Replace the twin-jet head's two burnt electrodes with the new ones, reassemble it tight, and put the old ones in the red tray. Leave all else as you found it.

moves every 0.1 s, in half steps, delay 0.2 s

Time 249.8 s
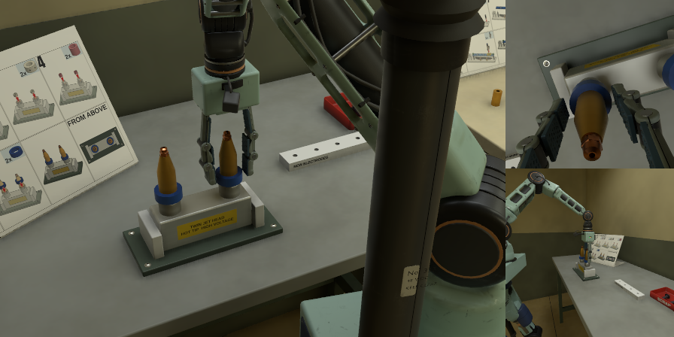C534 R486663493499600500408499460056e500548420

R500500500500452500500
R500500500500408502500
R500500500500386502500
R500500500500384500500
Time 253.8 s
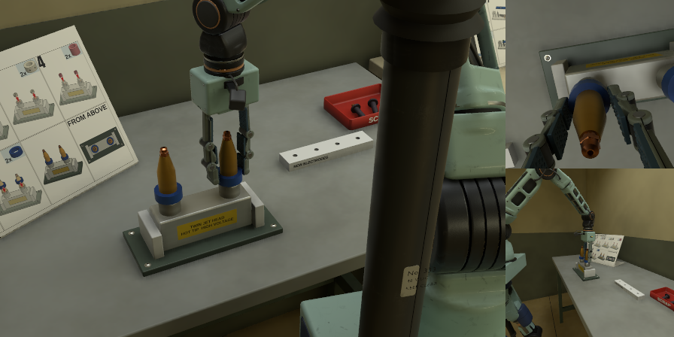C534 R486663494500600500406499467046e543545448

R500502500498616496500
R500502500498614496500
R498502500498612496500
R498502500498610496500
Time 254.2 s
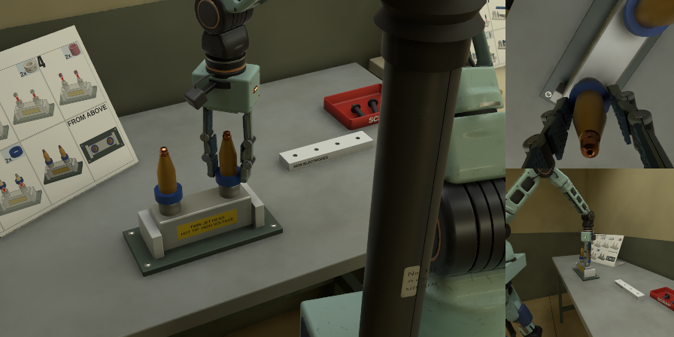C534 R487663494499600500413499550046e538542443

R498502500498610496500
R496502500498614496500
R496502502498612496500
R496502502498610498500
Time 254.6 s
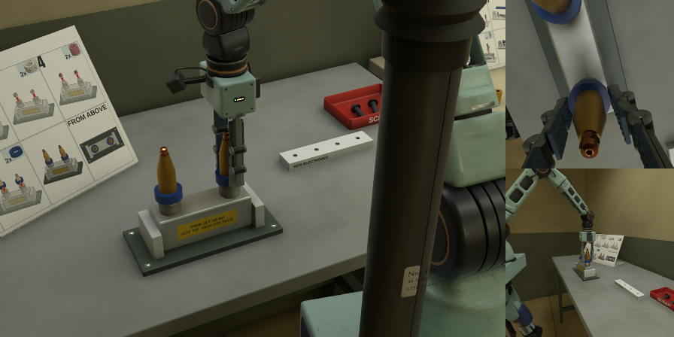C534 R487663493499600501480499598046e532541439

R496502504498612500500
R496502504498612500500
R498502504498614500500
R498502506498614500500
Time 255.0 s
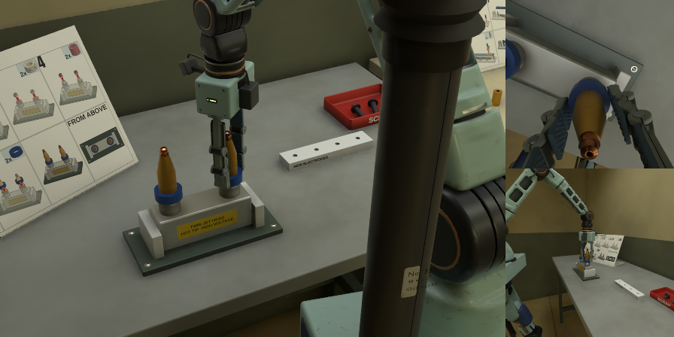C534 R487663493500600501560499580046e526540435

R498502506500612500500
R500502506500612500500
R500502506502610500500
R500502506502612498500
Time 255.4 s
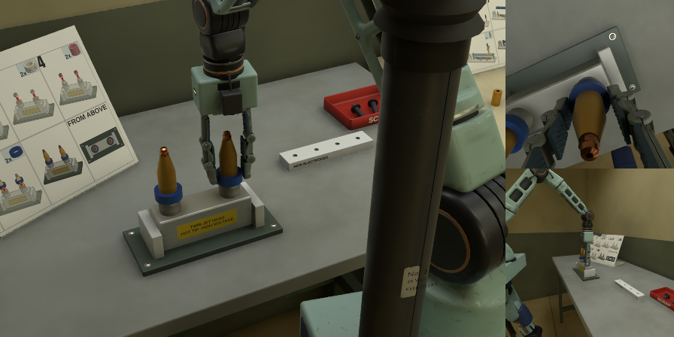C534 R486663493500600500600500508046e520541432

R502502506502614498500
R502502506502614498500
R502502506500612496500
R504502506500610496500
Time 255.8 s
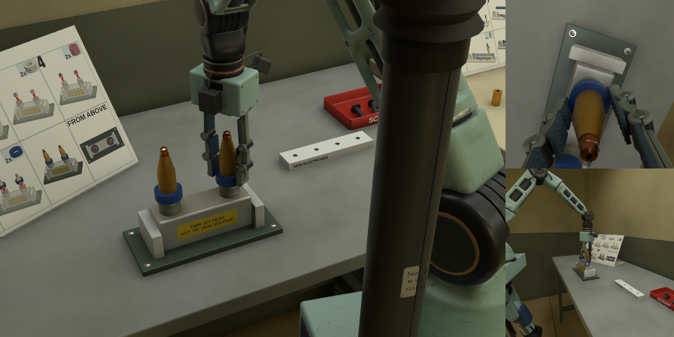C534 R486663493499600500571501430046e515542428

R504502504500612496500
R504500504498614496500
R504500504498612496500
R504500502498612496500e461518482
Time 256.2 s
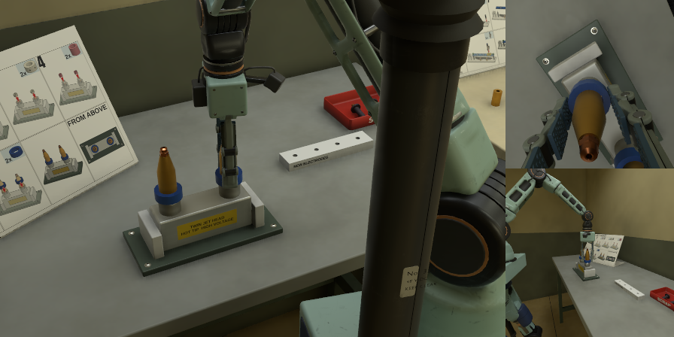C534 R486663493499600500495500400046e509543425

R502500502500602498500
R500500504502590498500
R500500504500576500500
R500500504502562500500
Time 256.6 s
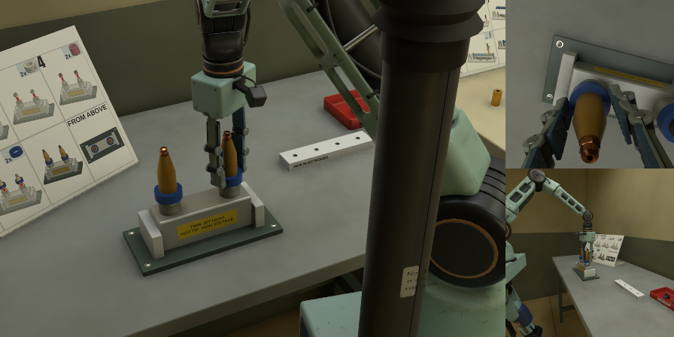C534 R486663493500600499430499429046e503546422

R502500502502546500500
R502500502500534500500
R502500502500522498500
hold
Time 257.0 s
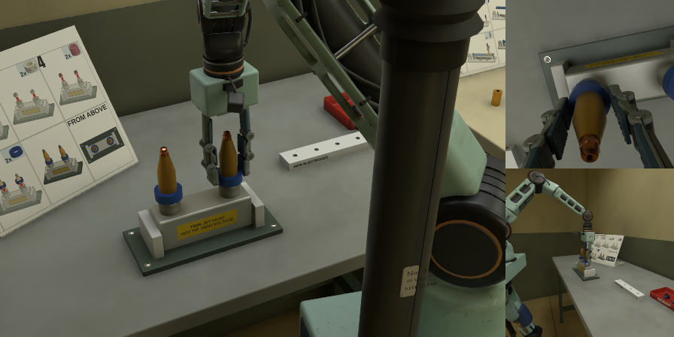C534 R486663493500600500410500456046e500547420

R502500502500506500500
hold
R502500500500504500515
R502500500500504500510
hold
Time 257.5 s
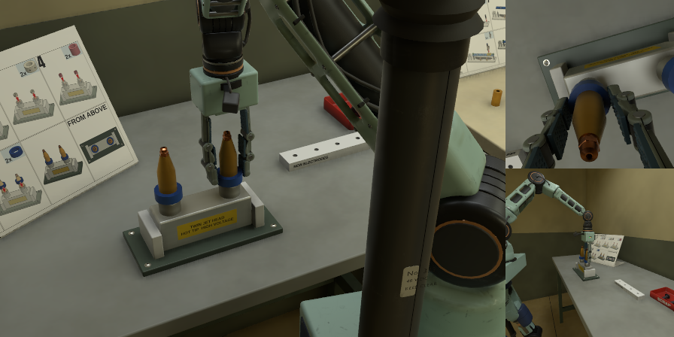C534 R486663493500600500409500458046e500548420

hold
R500496500
R500478500
R498452500
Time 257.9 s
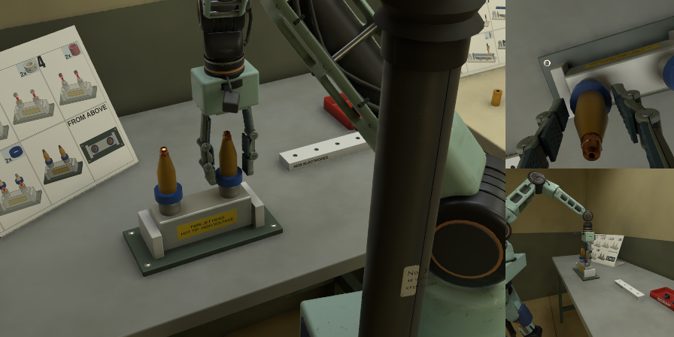C534 R486663493500600500408500460056e500548420

R498424500
R498406500500498500524
R500406500500494500500
R502420498498490498500
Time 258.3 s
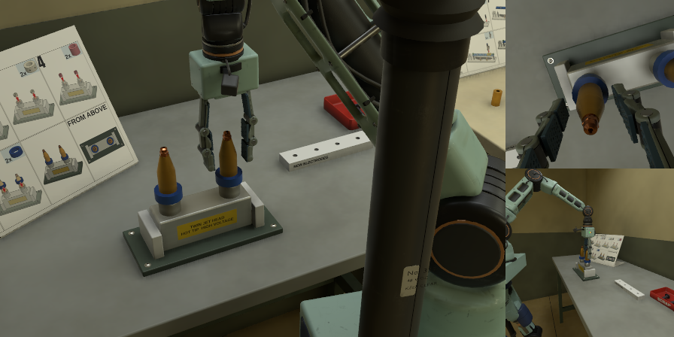C534 R486650494500600500408500460056e504542415

R502436496498478498500
R504452492498468500500
R509462484500464500500
R513468479500464500500
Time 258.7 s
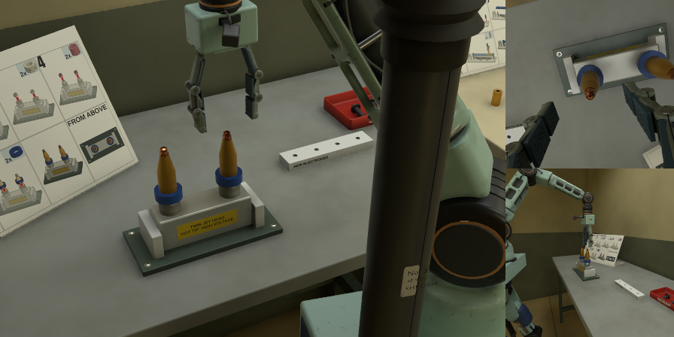C534 R487634493500600500414500449080e511537412

R515474473498464500500
R519482469498464500500
R519488467500468500500
R517494471500476500500
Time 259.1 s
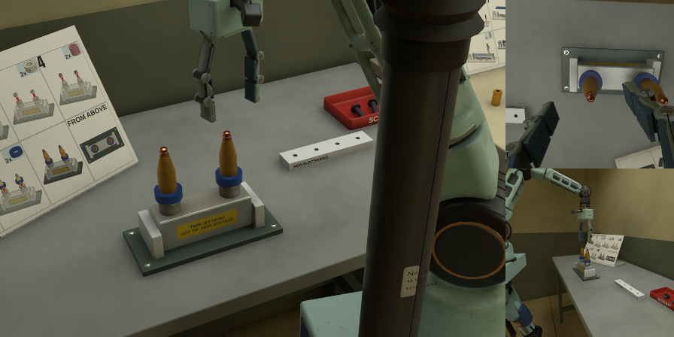C534 R490627488500600500431500427080e519532408

R511498482500486500500
hold
hold
hold
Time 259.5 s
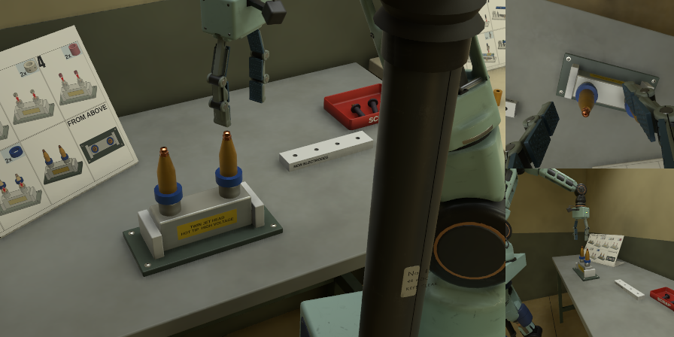C534 R493626483500600500443500418080e524529405

hold
hold
hold
hold
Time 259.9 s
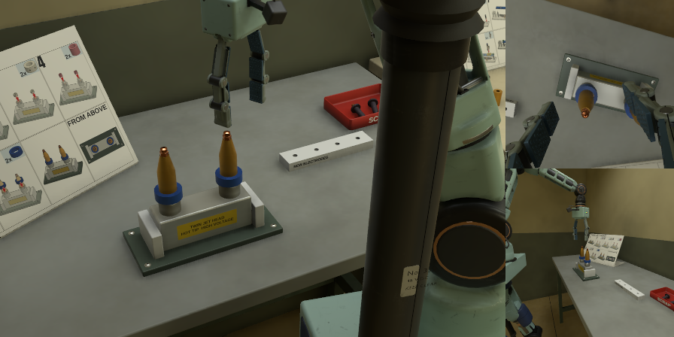C534 R493626483500600500443500418080e524530405

hold
hold
hold
hold
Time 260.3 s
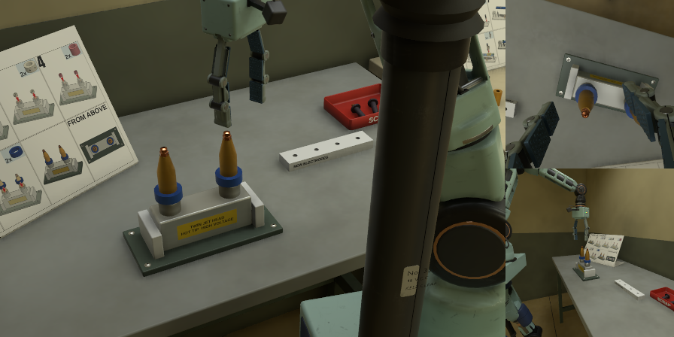C534 R493626483500600500443500418080e524530405

hold
hold
hold
hold
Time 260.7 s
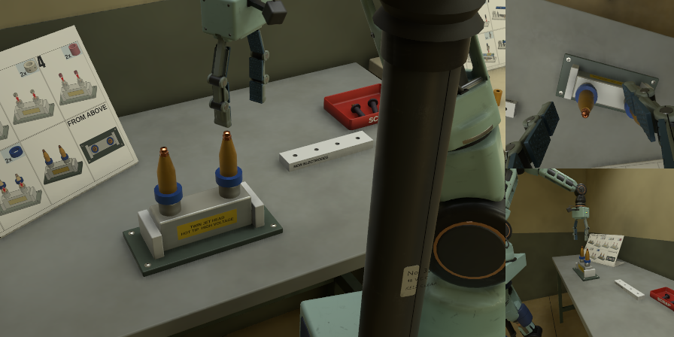C534 R493626483500600500443500418080e524530405

done
